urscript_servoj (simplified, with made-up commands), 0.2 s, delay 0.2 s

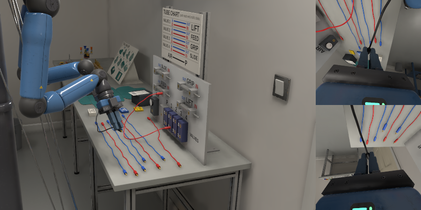R joints -29 -18 123 -36 -105 91, 341 -215 170, 23 -52 -83, 94 32 6, 11. L joints -37 -19 125 -30 -100 103, 348 153 170, 36 35 -86, -91 34 -24, 10. Torso joints 820. Base. Camera -18 -1608 734, 34 89 -31, 94 -35 2
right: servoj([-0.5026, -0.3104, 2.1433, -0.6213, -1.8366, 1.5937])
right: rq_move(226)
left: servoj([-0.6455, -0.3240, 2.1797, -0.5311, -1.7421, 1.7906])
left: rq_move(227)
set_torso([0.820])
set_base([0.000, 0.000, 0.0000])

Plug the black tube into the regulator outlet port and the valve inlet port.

right: servoj([-0.6442, -0.2493, 2.1475, -0.6103, -1.7552, 1.3240])
right: rq_move(254)
left: servoj([-0.5034, -0.3468, 2.2052, -0.4870, -1.5262, 1.2913])
left: rq_move(254)
